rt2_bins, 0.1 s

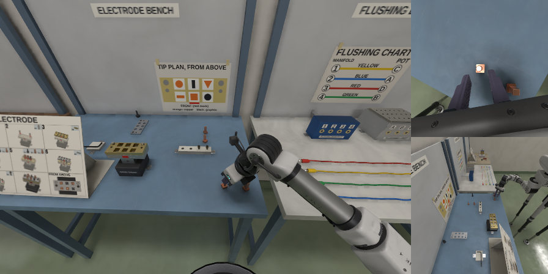R 604 33 79, 25 32 -92, 79 -61 0, 31. Base. Camera 253 23 542, 75 21 -63, 27 -96 0

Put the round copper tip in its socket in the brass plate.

0 127 128 127 128 128 128 176 128 128 128
